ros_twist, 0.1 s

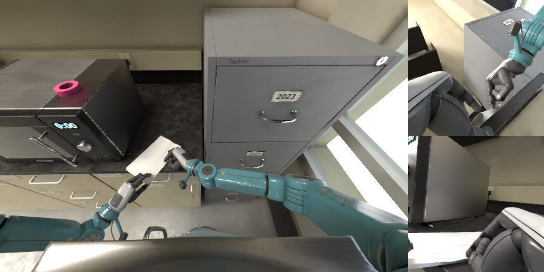R 416 161 910, 11 75 -65, 85 26 45, 0, tips 21 44 81, 17 48 125, 6 43 75. L 329 223 910, 71 -46 -53, -45 29 -85, 17, tips 15 -24 124, 16 -69 125, 7 -43 74. Camera 116 -1 1449, 63 -1 -78, -2 -100 0

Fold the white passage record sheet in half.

right_twist: {linear: {x: 0.001, y: 0.001, z: -0.005}, angular: {x: 0.00, y: 0.00, z: 0.00}}
right_gripper: {position: 0.000}
right_thumb: {thumb_x: 0.000, thumb_y: 0.000, thumb_z: 0.000}
right_index: {index_x: 0.000, index_y: 0.000, index_z: 0.000}
right_middle: {middle_x: 0.000, middle_y: 0.000, middle_z: 0.000}
left_twist: {linear: {x: 0.000, y: 0.000, z: 0.000}, angular: {x: 0.00, y: 0.00, z: 0.00}}
left_gripper: {position: 0.021}
left_thumb: {thumb_x: 0.000, thumb_y: 0.000, thumb_z: 0.000}
left_index: {index_x: 0.000, index_y: 0.000, index_z: 0.000}
left_middle: {middle_x: 0.000, middle_y: 0.000, middle_z: 0.000}
